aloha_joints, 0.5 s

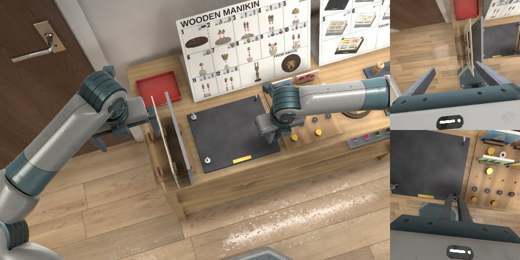R joints 86 36 -100 109 83 -80 74, 559 -156 63, -1 0 -100, 0 -100 0, 17. L joints 102 44 -86 102 101 -101 60, 592 249 299, 0 1 -100, 1 -100 -1, 128. Torso joints 666. Base. Camera 218 136 1233, 35 -5 -94, -28 -96 -5
[1.784, 0.772, -1.498, 1.787, 1.764, -1.755, 1.047, 1.00, 1.495, 0.626, -1.738, 1.905, 1.443, -1.396, 1.291, 0.13, 0.666, 0.000, 0.000, 0.000]

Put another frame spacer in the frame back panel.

[1.784, 0.772, -1.498, 1.787, 1.764, -1.755, 1.047, 1.00, 1.488, 0.624, -1.740, 1.903, 1.435, -1.391, 1.293, 0.00, 0.666, 0.000, 0.000, 0.000]
